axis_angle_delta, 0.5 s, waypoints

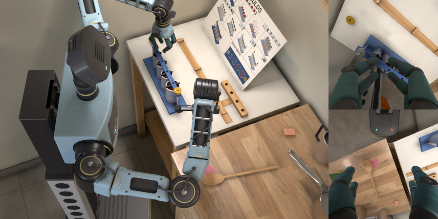R 411 -18 268, 0 0 -100, 0 100 0, 112, tips 19 -66 131, 19 66 131, -19 66 131, -19 -66 131. L 286 424 172, 0 -1 -100, 85 -53 1, 18, tips 18 17 131, 19 -17 131, -19 -18 131, -19 18 131. Base. Camera 276 -747 1550, 1 53 -85, 100 -1 0

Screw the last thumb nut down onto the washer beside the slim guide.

right position: 0.0 -0.1 0.0; rotation: -0.69 -0.72 0.02 0.1
left position: -2.1 7.6 -1.0; rotation: 0.01 0.00 1.00 64.4; gripper: 1.9; thumb: 0.0 0.1 0.0; middle: 0.0 0.0 0.0; ring: 0.0 0.0 0.0
base: 0.0 0.0 0.1
